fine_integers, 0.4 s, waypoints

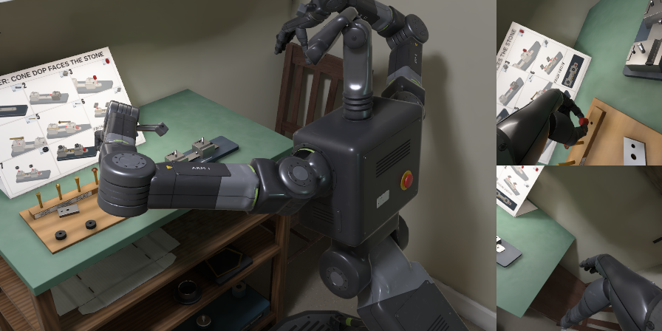R 431 -235 254, 0 0 -100, 100 0 0, 96, tips 15 -12 123, 21 106 124, 4 106 125, -13 107 122, -28 104 102. L 567 327 60, 13 23 -96, -86 50 0, 3, tips 15 -33 124, 17 -58 125, 7 -44 64, -10 -41 57, -21 -41 52. Camera -457 897 810, 57 -61 -55, -72 -69 2
43119,-23461,25409,22205,22223,-26,9600,1495,-1195,12309,2112,10564,12424,395,10622,12531,-1255,10667,12163,-2816,10435,10223,56680,32697,5972,-14466,25156,1966,317,1531,-3309,12387,1714,-5817,12530,664,-4435,6353,-1023,-4115,5661,-2145,-4076,5156

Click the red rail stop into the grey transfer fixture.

43112,-23473,25300,22216,22217,-16,9600,1493,-1193,12310,2113,10562,12425,393,10620,12531,-1256,10666,12164,-2816,10434,10224,56606,32611,6932,-14454,25168,1972,0,1723,-4832,11894,1897,-4225,11920,664,-4536,6270,-1016,-4314,5572,-2143,-4178,5068
